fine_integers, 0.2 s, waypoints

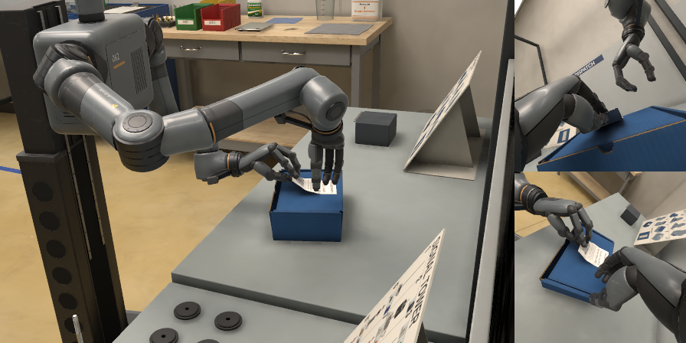R 610 -143 948, -7 -14 -99, 9 99 -14, 31, tips 17 23 124, 26 71 125, 6 70 124, -15 70 121. L 534 -39 911, 86 -13 -49, -51 -19 -84, 0, tips 17 -38 123, 24 -50 125, 6 -52 123, -13 -51 120. Base. Camera 744 -1263 1477, -22 89 -41, 98 21 -5
60969,-14337,94790,-1402,-30628,2190,3109,1697,2300,12387,2568,7068,12474,560,7049,12429,-1468,7046,12122,53445,-3919,91077,-17361,15471,-11385,0,1710,-3785,12290,2370,-4970,12470,560,-5217,12347,-1293,-5100,12041,0,0,0

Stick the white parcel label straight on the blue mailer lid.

60995,-14294,94736,-1399,-30621,2199,3114,1686,2306,12390,2565,7045,12395,560,7101,12479,-1476,7038,12125,53166,-3984,90084,-17777,15739,-11093,0,1845,-4587,12049,2276,-4340,12269,560,-4909,12192,-1317,-5080,12033,-9,0,-3
